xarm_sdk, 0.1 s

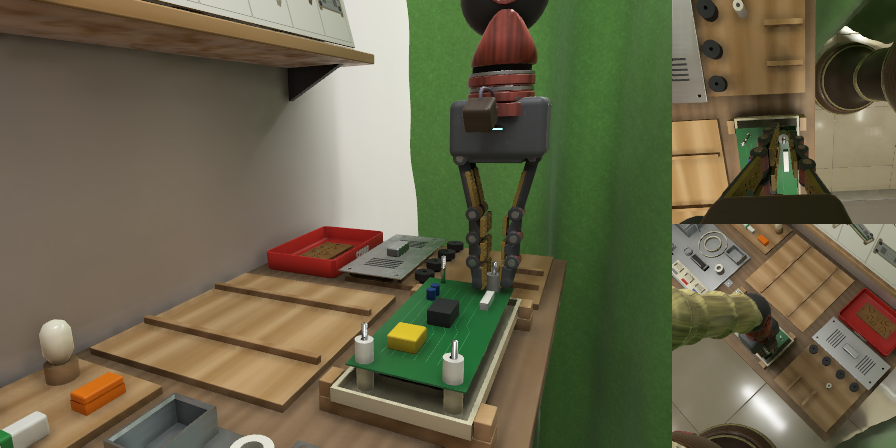R 452 -212 887, -1 0 -100, -78 62 1, 13. Camera 705 248 1056, -16 -96 -22, -98 18 -3
arm.set_servo_cartesian([452.3, -211.9, 887.3, 179.4, -0.1, -128.3])
arm.set_gripper_position(84)

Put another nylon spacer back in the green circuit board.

arm.set_servo_cartesian([452.5, -211.9, 887.5, 179.6, -0.1, -128.3])
arm.set_gripper_position(177)
